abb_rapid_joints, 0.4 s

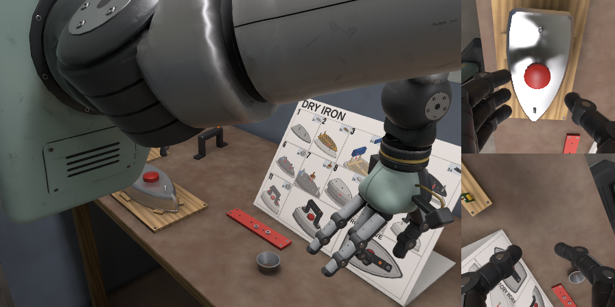R joints 126 63 -133 134 -72 4 1, 381 -310 178, 0 0 -100, -90 43 0, 36, tips 0 -28 145, 23 102 130, 0 26 146, -23 102 129. L joints 108 68 -123 140 -74 -8 -21, 334 299 128, 0 0 -100, 100 0 0, 60, tips 0 39 145, 23 -38 147, 0 -38 147, -23 -38 147. Torso joints 771. Base. Camera -77 -509 550, 58 69 -43, 76 -65 -1
T_ROB_R: MoveAbsJ [126.0,63.0,-133.2,133.8,-71.9,4.0,0.7], vmax, fine, tool0;
T_ROB_R: g_MoveTo 35.9;
T_ROB_R: Set_thumb [0.0,-27.6,144.8];
T_ROB_R: Set_index [23.0,101.9,129.8];
T_ROB_R: Set_middle [0.0,26.1,146.5];
T_ROB_R: Set_ring [-23.0,102.0,129.4];
T_ROB_L: MoveAbsJ [108.1,67.8,-122.8,139.6,-74.2,-7.8,-21.2], vmax, fine, tool0;
T_ROB_L: g_MoveTo 60.1;
T_ROB_L: Set_thumb [0.0,39.4,145.0];
T_ROB_L: Set_index [23.0,-37.7,146.5];
T_ROB_L: Set_middle [0.0,-38.4,146.8];
T_ROB_L: Set_ring [-23.0,-37.7,146.6];
Set_torso [771.4];
Set_base [0.0,0.0,0.0];

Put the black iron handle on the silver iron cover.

T_ROB_R: MoveAbsJ [126.0,62.9,-133.2,133.7,-71.8,4.0,0.7], vmax, fine, tool0;
T_ROB_R: g_MoveTo 36.5;
T_ROB_R: Set_thumb [0.0,-28.1,145.2];
T_ROB_R: Set_index [23.0,102.5,129.4];
T_ROB_R: Set_middle [0.0,26.2,146.4];
T_ROB_R: Set_ring [-23.0,102.8,128.6];
T_ROB_L: MoveAbsJ [108.9,68.0,-121.5,135.4,-75.1,-4.9,-17.0], vmax, fine, tool0;
T_ROB_L: g_MoveTo 50.6;
T_ROB_L: Set_thumb [0.0,34.4,145.0];
T_ROB_L: Set_index [23.0,-32.7,146.5];
T_ROB_L: Set_middle [0.0,-33.4,146.8];
T_ROB_L: Set_ring [-23.0,-32.7,146.6];
Set_base [0.0,-0.2,0.0];
